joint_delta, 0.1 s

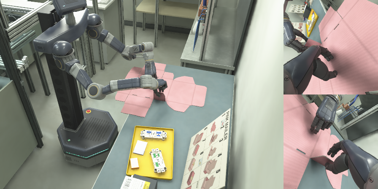R joints 23 75 -46 43 89 -81 -79, 666 -139 915, 26 16 -95, 7 98 19, 26, tips 15 26 124, 24 67 125, 6 68 125, -10 40 66, -22 39 59. L joints 8 57 -38 77 50 -87 -48, 573 8 872, 29 11 -95, -15 99 7, 41, tips 15 -19 125, 24 -74 125, 6 -75 126, -10 -40 66, -22 -39 60. Torso joints 466. Base. Camera 930 -1376 1954, -23 73 -64, 95 30 0

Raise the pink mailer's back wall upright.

R497503501491501499496495t500504500i500496500m500496500r500500500l500500500 L496494487486486504498509t500500500i504481501m500500500r500500500l500500500 T499 B500500500
